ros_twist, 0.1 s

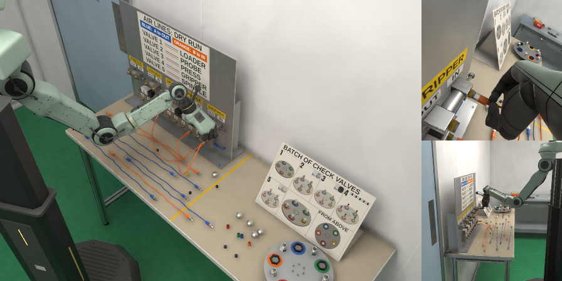R 445 -563 187, 21 -4 -98, -50 -86 -7, 0, tips 19 47 128, 25 63 131, 8 54 76, -14 52 68. Base. Camera -845 -903 1464, 69 18 -70, 25 -97 0

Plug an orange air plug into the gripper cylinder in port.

twist: {linear: {x: 0.000, y: 0.000, z: 0.000}, angular: {x: 0.00, y: 0.00, z: 0.00}}
gripper: {position: 0.000}
thumb: {thumb_x: -0.010, thumb_y: -0.090, thumb_z: 0.035}
index: {index_x: -0.015, index_y: 0.101, index_z: 0.035}
middle: {middle_x: 0.000, middle_y: -0.005, middle_z: 0.045}
ring: {ring_x: 0.001, ring_y: -0.008, ring_z: 0.035}
cmd_vel: {linear: {x: 0.000, y: 0.000}, angular: {z: 0.00}}
